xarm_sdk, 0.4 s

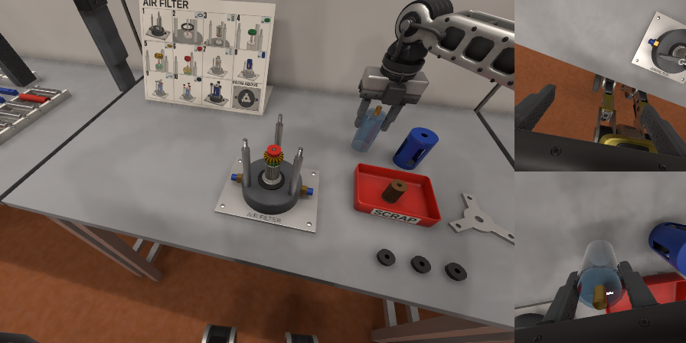R 562 -230 102, 0 0 -100, -14 -99 0, 50. L 332 229 314, 0 0 -100, 0 -100 0, 110. Base. Head 5 50. Camera 117 7 428, 64 6 -77, 9 -100 0
right.set_servo_cartesian([562.2, -230.3, 102.0, -179.8, 0.1, -8.2])
right.set_gripper_position(389)
left.set_servo_cartesian([331.6, 229.4, 313.6, 180.0, 0.0, 0.0])
left.set_gripper_position(850)
base.move(0.0, 0.0, 0.0)
head.move(4.9, 50.0)

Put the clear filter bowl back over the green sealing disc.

right.set_servo_cartesian([561.5, -231.4, 151.3, -179.8, 0.1, -8.3])
right.set_gripper_position(231)
left.set_servo_cartesian([331.4, 229.5, 313.9, 179.9, 0.0, 0.0])
head.move(4.9, 49.9)
